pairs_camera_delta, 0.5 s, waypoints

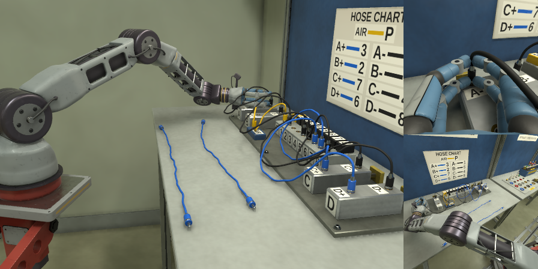R 255 -140 1408, 98 9 -16, -18 27 -95, 1, tips 20 -7 148, 18 10 147, -18 10 145, -18 -8 145. Base. Camera 402, 0 -95 -32

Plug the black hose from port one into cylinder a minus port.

position x=+1 y=+15 z=+4 rotation rx=+0.0 ry=-0.1 rz=+0.5 grip=-1 thumb thumb_x=-1 thumb_y=+10 thumb_z=-4 index index_x=+0 index_y=-12 index_z=-5 middle middle_x=+0 middle_y=-4 middle_z=-1 ring ring_x=+0 ring_y=+3 ring_z=-2
